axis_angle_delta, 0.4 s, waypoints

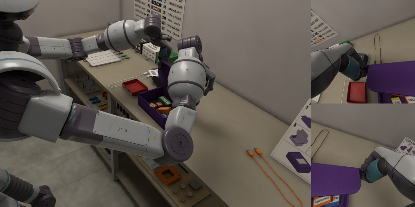R 822 -148 1041, -14 8 -99, 90 -41 -16, 2, tips 21 46 154, 30 66 155, 6 71 155. L 832 147 1040, -14 -7 -99, -91 -37 15, 2, tips 21 -44 153, 29 -63 154, 5 -69 155. Base. Camera 11 -875 1697, 50 65 -57, 81 -58 6

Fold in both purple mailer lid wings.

right position: -1.2 0.6 0.1; rotation: 0.27 0.50 -0.82 18.8; gripper: 0.0; thumb: 0.4 2.7 -1.2; index: -0.1 -1.5 -0.8; middle: 0.0 -1.4 -0.5
left position: -1.1 -0.6 0.0; rotation: -0.24 0.51 0.83 19.0; gripper: 0.0; thumb: 0.4 -2.8 -1.1; index: -0.1 1.7 -0.8; middle: 0.1 1.1 -0.5
base: 0.0 0.0 0.0
